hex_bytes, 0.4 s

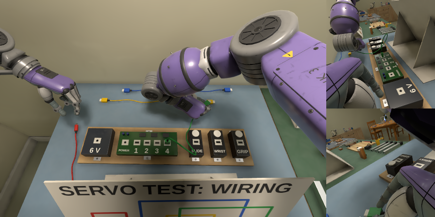R 160 473 305, 61 65 45, 58 1 -81, 6, tips 15 32 124, 15 61 126, 7 45 65, -10 42 58. L -285 391 223, 7 91 -40, -100 6 -4, 14, tips 15 -26 124, 15 -67 125, 6 -43 74, -10 -40 66. Base. Head 0 59. Camera 1339, 0 86 52, 100 0 0

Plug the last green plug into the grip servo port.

87B83E79888A6AC776FFF800800800800800800800800800800800800800800800800800800DC5800800800800800800800800800800800800800800800800800
